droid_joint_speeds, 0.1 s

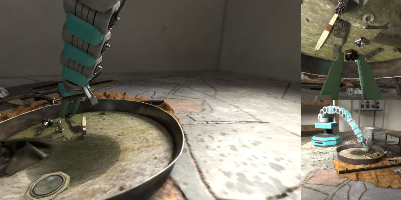R joints -74 30 7 11 40 4 -51, 378 776 96, 15 58 -80, -97 26 0, 24. Torso joints 106. Camera 21 289 307, 87 41 -29, 43 -90 1

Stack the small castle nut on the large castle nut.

[-0.15, 0.02, 0.03, -0.02, -0.19, -0.01, 0.27, 1.00, 0.000]
